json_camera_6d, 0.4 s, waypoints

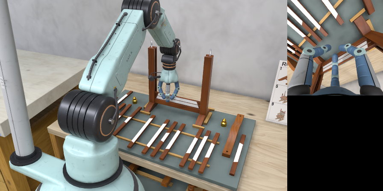R 116 9 1282, 0 89 45, 14 -44 89, 24, tips 0 -21 146, 17 10 146, -17 10 147. Base. Camera 787, -3 -86 -50
{"arm": {"position": [0.116, 0.009, 1.282], "rotation": [-0.990, -0.059, 0.124, 0.138, -0.444, 0.885], "gripper": 0.024, "thumb": [0.000, -0.021, 0.146], "index": [0.017, 0.010, 0.146], "middle": [-0.017, 0.010, 0.147]}, "base": [0.000, 0.000, 0.000]}

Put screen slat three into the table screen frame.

{"arm": {"position": [0.047, 0.065, 1.247], "rotation": [-0.843, 0.268, -0.467, -0.538, -0.393, 0.746], "gripper": 0.024, "thumb": [0.000, -0.020, 0.146], "index": [0.017, 0.010, 0.146], "middle": [-0.017, 0.010, 0.146]}, "base": [0.000, 0.000, 0.000]}
